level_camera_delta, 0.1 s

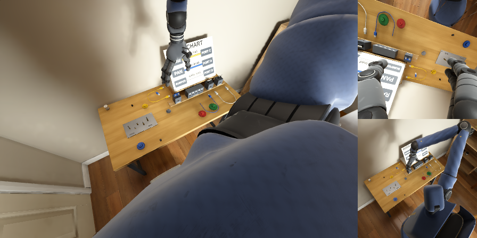R -10 445 572, 0 100 0, -73 0 -68, 149, tips 0 -87 177, 15 85 179, -15 85 179. Base. Camera 794, 0 85 53, 100 0 0

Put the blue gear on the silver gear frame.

R529528491500493500483t500510499i500490499m500490499 B500500500
